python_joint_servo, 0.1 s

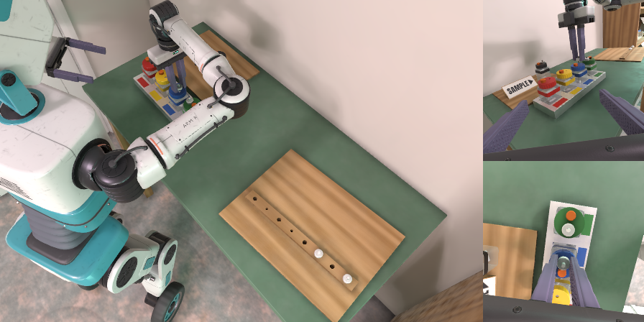R joints 93 27 -82 92 -87 99 1, 475 -100 123, 0 0 -100, -91 42 0, 21. L joints 42 82 -64 107 -10 43 -105, 444 202 118, 33 -92 -21, -94 -33 0, 128. Torso joints 340. Base. Camera -199 -640 996, 48 23 -84, 43 -90 0
right.servo_j([1.629, 0.464, -1.435, 1.603, -1.512, 1.731, 0.010])
right.gripper.move(0.021)
left.servo_j([0.734, 1.432, -1.122, 1.872, -0.180, 0.758, -1.832])
left.gripper.move(0.128)
torso.move(0.340)
base.move(0.000, 0.000, 0.000)

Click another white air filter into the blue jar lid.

right.servo_j([1.624, 0.463, -1.437, 1.606, -1.516, 1.726, 0.012])
right.gripper.move(0.014)
